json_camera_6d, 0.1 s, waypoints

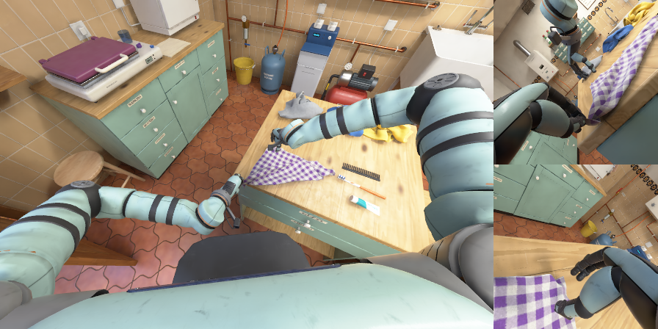R 122 -83 704, -1 51 86, -17 -85 50, 43, tips 13 12 105, 18 68 106, 4 68 105. L -25 71 618, 21 8 98, -37 93 1, 0, tips 14 -42 102, 16 -46 105, 4 -37 101. Base. Head -6 54. Camera 1423, 1 -53 -85
{"right": {"position": [0.122, -0.083, 0.704], "rotation": [-0.985, 0.143, -0.098, -0.173, -0.849, 0.500], "gripper": 0.043, "thumb": [0.013, 0.012, 0.105], "index": [0.018, 0.068, 0.106], "middle": [0.004, 0.068, 0.105]}, "left": {"position": [-0.025, 0.071, 0.618], "rotation": [0.907, 0.360, -0.220, -0.368, 0.930, 0.006], "gripper": 0.000, "thumb": [0.014, -0.042, 0.102], "index": [0.016, -0.046, 0.105], "middle": [0.004, -0.037, 0.101]}, "base": [0.000, 0.000, 0.000], "head": [-0.100, 0.949]}

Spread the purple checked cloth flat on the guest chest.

{"right": {"position": [0.120, -0.081, 0.718], "rotation": [-0.998, 0.044, -0.036, -0.056, -0.862, 0.504], "gripper": 0.039, "thumb": [0.013, 0.018, 0.104], "index": [0.018, 0.064, 0.105], "middle": [0.004, 0.066, 0.105]}, "left": {"position": [-0.025, 0.071, 0.618], "rotation": [0.906, 0.360, -0.220, -0.368, 0.930, 0.009], "gripper": 0.000, "thumb": [0.016, -0.057, 0.094], "index": [0.017, -0.028, 0.097], "middle": [0.004, -0.036, 0.100]}, "base": [0.000, 0.000, 0.000], "head": [-0.098, 0.944]}
